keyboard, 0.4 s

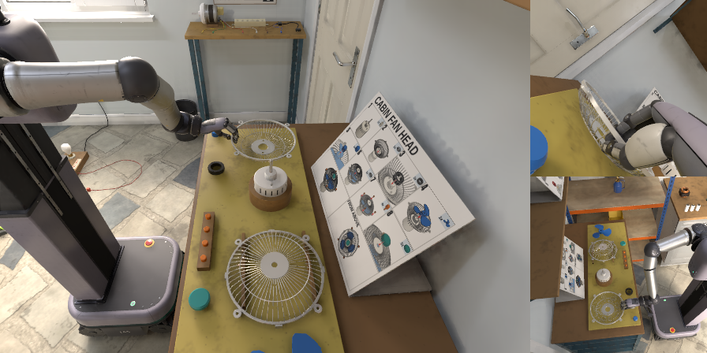R -97 583 788, 62 79 3, 78 -62 5, 0, tips 14 35 103, 17 45 105, 6 43 105, -10 43 102. Base. Camera 630, 1 69 72, 100 -1 0

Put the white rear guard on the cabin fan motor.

> d1 r51 s20 thumb -1 -4 3 index 0 1 0 middle 0 1 1 ring 0 3 1
